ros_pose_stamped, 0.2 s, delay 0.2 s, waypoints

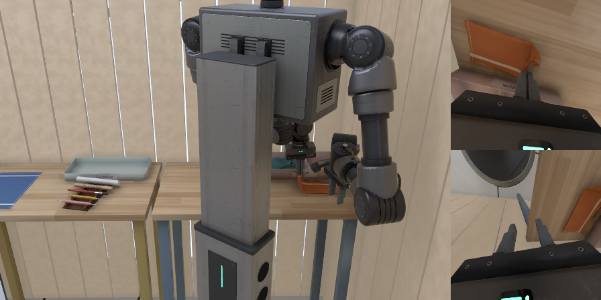R 263 -152 888, 16 8 -98, 52 84 15, 40. L 388 49 870, 12 -1 -99, -62 78 -8, 2. Base. Camera -948 -601 1600, 73 55 -40, 60 -80 0
right_pose: {position: {x: 0.2633, y: -0.1520, z: 0.8881}, orientation: {x: 0.276, y: 0.957, z: 0.063, w: 0.063}}
right_gripper: {position: 0.0396}
left_pose: {position: {x: 0.3881, y: 0.0488, z: 0.8699}, orientation: {x: -0.332, y: 0.941, z: -0.025, w: 0.054}}
left_gripper: {position: 0.0018}
base: {forward: 0.0000, left: 0.0000, turn_left: 0.000}

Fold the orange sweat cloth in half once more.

right_pose: {position: {x: 0.2640, y: -0.1526, z: 0.8877}, orientation: {x: 0.280, y: 0.956, z: 0.060, w: 0.062}}
left_pose: {position: {x: 0.4394, y: -0.0160, z: 0.8798}, orientation: {x: -0.327, y: 0.940, z: -0.041, w: 0.086}}
left_gripper: {position: 0.0000}
